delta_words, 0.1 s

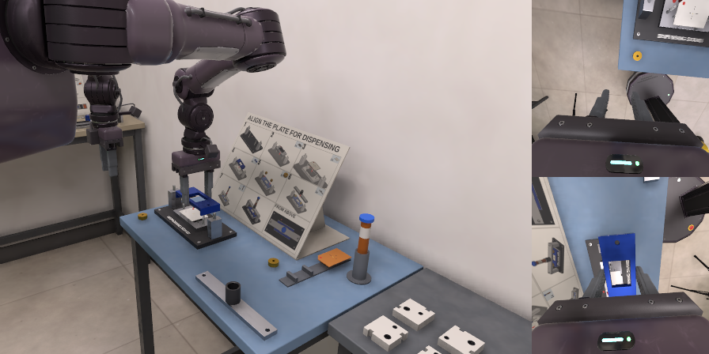R -158 447 996, 0 100 -1, -79 -1 -61, 53. L -404 414 1083, 0 100 0, 63 0 -78, 40. Base. Camera 565, 1 36 93, 100 -4 0

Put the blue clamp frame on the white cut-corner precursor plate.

R left 16 down 14 away 49 tipaway 0 close 10 L right 0 tipaway 0 B500500500
